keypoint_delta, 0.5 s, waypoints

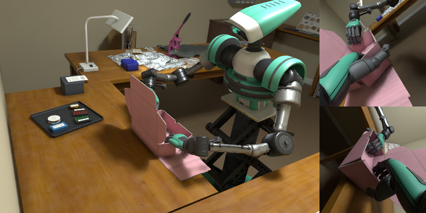R -11 647 1155, -31 86 -41, 51 -21 -83, 38, tips 13 24 124, 21 77 125, 4 77 125, -13 78 122, -27 78 109. L 129 709 966, -16 93 32, 46 36 -81, 13, tips 92 -68 75, 21 -96 125, 10 -98 123, -12 -96 121, -33 -90 109. Base. Camera 1525, 4 46 89, 100 -8 0

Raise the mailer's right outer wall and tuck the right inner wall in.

R456457529598521480591478471t502492500i500502500m500501501r500501500l500502500 L495512501508498505512503496t498498500i500503501m501502500r500500500l500499500 B500500500
